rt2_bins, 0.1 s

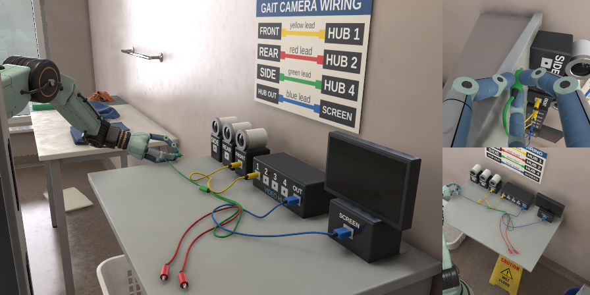R 633 401 15, 88 -33 -34, 13 -52 84, 8, tips 0 -10 144, 12 6 145, -11 8 145. Base. Camera 166 -791 427, 45 84 -29, 88 -47 0

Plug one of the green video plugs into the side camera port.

0 132 125 132 135 124 128 255 128 128 128 128 128 128 128 128 127 128 128 128
